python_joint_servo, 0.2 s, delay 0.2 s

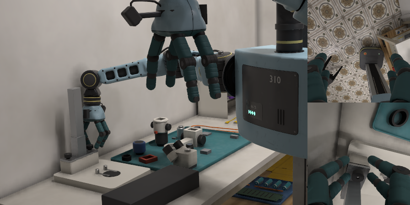R joints 80 99 -91 68 104 -78 -166, 317 -675 85, 10 9 -99, -67 74 0, 32, tips 18 -24 131, 19 24 131, -19 24 131, -19 -24 131. L joints 132 34 -102 66 -63 115 -56, 494 237 430, 0 0 -100, 0 -100 0, 112, tips 19 66 131, 19 -66 131, -19 -66 131, -19 66 131. Torso joints 625. Base. Camera 887 901 567, -45 -87 -20, -88 47 -5
right.servo_j([1.388, 1.734, -1.595, 1.181, 1.814, -1.354, -2.901])
right.gripper.move(0.032)
right.move_thumb(0.018, -0.024, 0.131)
right.move_index(0.019, 0.024, 0.131)
right.move_middle(-0.019, 0.024, 0.131)
right.move_ring(-0.019, -0.024, 0.131)
left.servo_j([2.307, 0.598, -1.785, 1.144, -1.092, 2.006, -0.983])
left.gripper.move(0.112)
left.move_thumb(0.019, 0.066, 0.131)
left.move_index(0.019, -0.066, 0.131)
left.move_middle(-0.019, -0.066, 0.131)
left.move_ring(-0.019, 0.066, 0.131)
torso.move(0.625)
base.move(0.000, 0.000, 0.000)

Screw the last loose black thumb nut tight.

right.servo_j([1.383, 1.739, -1.599, 1.193, 1.815, -1.339, -2.852])
right.gripper.move(0.015)
right.move_thumb(0.018, -0.017, 0.131)
right.move_index(0.019, 0.014, 0.131)
right.move_middle(-0.019, 0.018, 0.131)
right.move_ring(-0.019, -0.018, 0.131)
